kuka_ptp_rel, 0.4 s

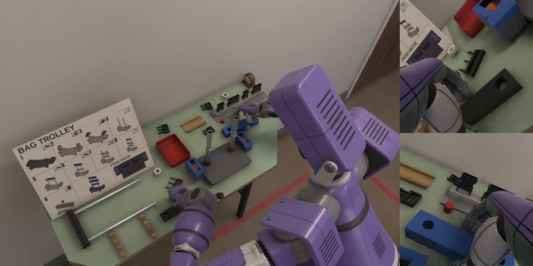R joints 40 46 -17 117 28 -77 56, 512 -270 27, 8 19 -98, 93 -36 0, 54, tips 15 12 124, 23 81 125, 6 81 125, -10 40 66. L joints 82 60 -79 127 27 -71 55, 463 195 17, 6 20 -98, -96 28 0, 48, tips 15 -15 125, 23 -78 125, 7 -78 125, -10 -40 66. Torso joints 411. Base. Camera 59 634 1223, 37 -49 -79, -77 -63 3

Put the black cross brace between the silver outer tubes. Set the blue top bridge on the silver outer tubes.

R: PTP_REL {A1 -0.13, A2 -0.07, A3 -0.07, A4 0.02, A5 -0.17, A6 0.09, A7 0.07}
R: GRIP(41.8)
R: SET_thumb({thumb_x -0.1, thumb_y 9.5, thumb_z 0.1})
R: SET_index({index_x 0.0, index_y -8.1, index_z 0.0})
R: SET_middle({middle_x 0.0, middle_y -9.7, middle_z 0.0})
L: GRIP(36.0)
L: SET_thumb({thumb_x 0.0, thumb_y -8.6, thumb_z 0.0})
L: SET_index({index_x 0.2, index_y 8.0, index_z 0.0})
L: SET_middle({middle_x 0.0, middle_y 7.3, middle_z 0.0})
